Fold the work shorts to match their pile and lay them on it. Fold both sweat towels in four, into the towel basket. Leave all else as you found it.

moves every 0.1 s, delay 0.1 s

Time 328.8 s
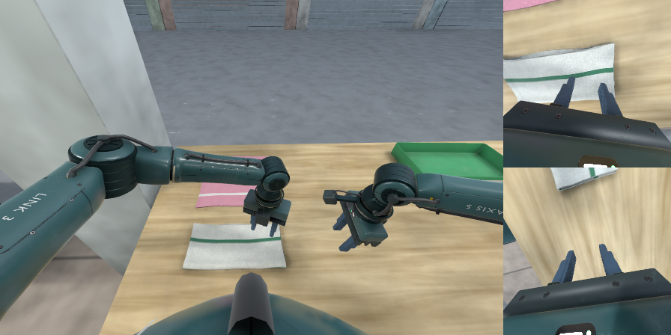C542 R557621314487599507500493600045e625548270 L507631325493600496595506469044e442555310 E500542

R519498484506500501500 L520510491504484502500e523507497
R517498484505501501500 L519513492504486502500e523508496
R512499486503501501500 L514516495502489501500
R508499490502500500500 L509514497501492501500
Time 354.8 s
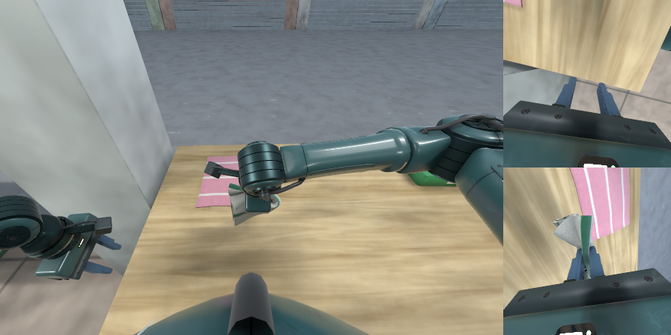C542 R504596333499585552500448585010e578545308 L417618299514598517501517401040e364542236 E500542

R534499502502500500500
R533498502502500500500
R533498502502500500500
R533498502502500500500
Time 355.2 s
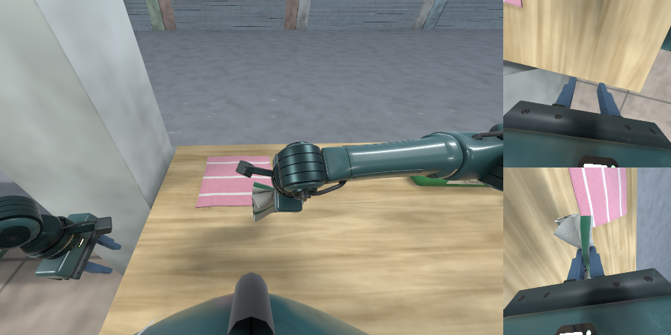C542 R518595333499584554500446584010e593544302 L417618299514598517501517401040e364542236 E500542

R532498502502500500500
R527498503
R519499502
R510500501501500499500
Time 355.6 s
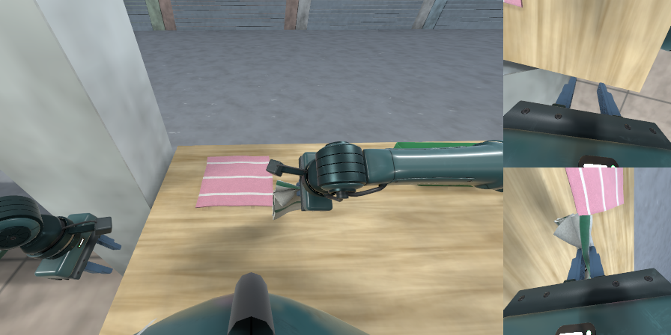C542 R531595334499583555500445583010e605543294 L417618299514598517501517401040e364542236 E500542

hold
hold
hold
hold
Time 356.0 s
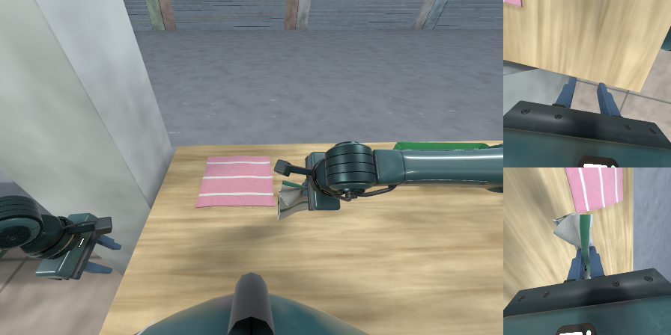C542 R534595334500583556499444583010e608543292 L417618299514598517501517401040e364542236 E500542

R500499500
hold
hold
hold
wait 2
